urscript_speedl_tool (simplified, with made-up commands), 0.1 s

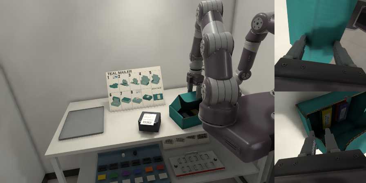R 435 538 974, -54 82 20, -82 -45 -36, 27. L 293 462 939, -1 100 2, 32 2 -95, 70. Base. Camera 659, -4 41 91, 100 9 0

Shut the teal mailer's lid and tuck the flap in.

right: speedl(in_tool([0.000, -0.008, -0.130, 0.00, 0.00, 0.00]), a=5)
right: rq_move(184)
left: speedl(in_tool([-0.003, -0.003, 0.009, 0.00, 0.00, 0.00]), a=5)
left: rq_move(64)
set_base([0.000, 0.000, 0.00])
